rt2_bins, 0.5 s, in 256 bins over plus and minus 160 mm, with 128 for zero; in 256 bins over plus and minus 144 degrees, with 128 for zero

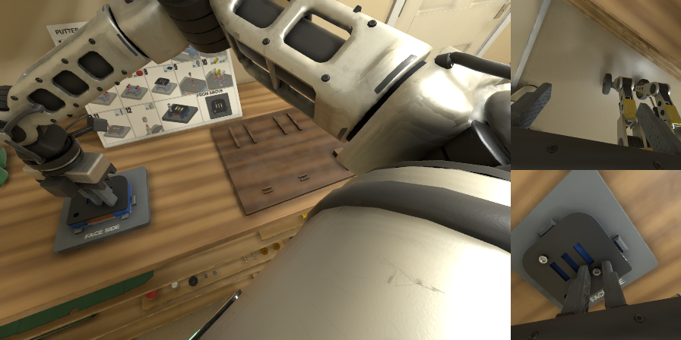R 478 19 54, 1 0 -100, -74 -67 -1, 17. L 310 342 224, 0 0 -100, -7 -100 0, 110. Base. Head -44 51. Camera 95 -53 431, 46 -43 -78, -69 -72 0

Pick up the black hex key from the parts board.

0 114 89 146 128 127 123 216 128 128 128 128 128 128 0 128 128 128 128 128
